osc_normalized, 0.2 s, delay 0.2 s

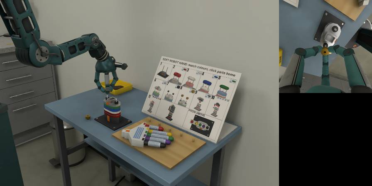R 477 -104 151, 0 0 -100, -89 45 0, 17, tips 0 -19 151, 14 8 150, -14 8 151. Base. Camera -506 -655 590, 86 34 -38, 37 -93 -1

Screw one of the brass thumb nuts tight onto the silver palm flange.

[-0.007, 0.001, -0.039, 0.000, 0.000, 0.000, 0.97, 0.000, 0.000, 0.000, 0.000, 0.000, 0.000, 0.000, 0.000, 0.000, 0.000, 0.000, 0.000]
